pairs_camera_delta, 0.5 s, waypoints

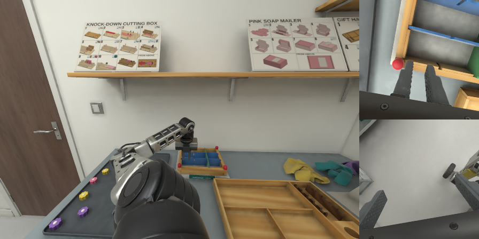R 279 290 -261, -26 96 -10, -84 -17 52, 110. L 36 210 663, 2 88 48, 100 1 -6, 20. Base. Head 80 18. Camera 522, 0 -95 -31

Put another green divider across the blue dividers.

R: position x=+0 y=+0 z=+0 | L: position x=-171 y=+45 z=-95 rotation rx=-0.3 ry=-0.9 rz=+0.2 | base forward=+0 left=+0 turn_left=+0.0 | head pan=-0.1 tilt=+0.0
